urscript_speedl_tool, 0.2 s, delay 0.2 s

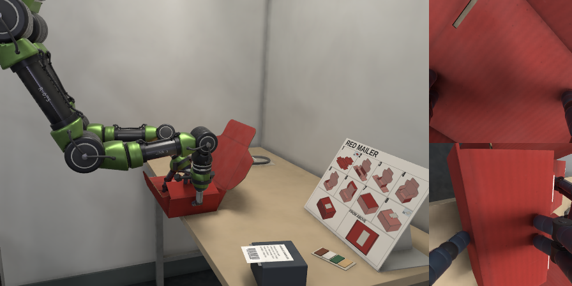R -69 466 1188, -26 71 66, -27 -71 65, 66, tips 0 -41 145, 12 42 146, -12 42 146. L -124 537 1367, 0 100 0, 87 0 -50, 126, tips 0 75 146, 12 -74 147, -12 -74 147. Base. Camera 553, 0 24 97, 100 -2 0

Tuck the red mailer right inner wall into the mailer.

speedl(in_tool([0.001, 0.002, 0.025, 0.28, 0.02, 0.01]), a=5) # right
rq_move(148) # right
set_thumb([0.000, -0.008, 0.000]) # right
set_index([0.000, -0.006, 0.000]) # right
set_middle([0.000, -0.003, 0.005]) # right
speedl(in_tool([0.001, -0.001, 0.000, 0.00, 0.00, 0.00]), a=5) # left
rq_move(19) # left
set_thumb([0.000, 0.000, 0.000]) # left
set_index([0.000, 0.000, 0.000]) # left
set_middle([0.000, 0.000, 0.000]) # left
set_base([0.000, 0.000, 0.00])
